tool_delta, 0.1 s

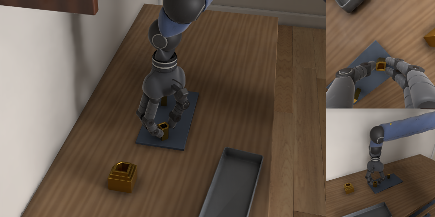R 10 781 954, 0 100 -1, -85 0 -53, 23, tips 0 -23 177, 15 23 178, -15 22 178. Camera 833, 1 61 79, 100 -1 0

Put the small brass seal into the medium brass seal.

R500500500500500500485t500503499i500498499m500498499
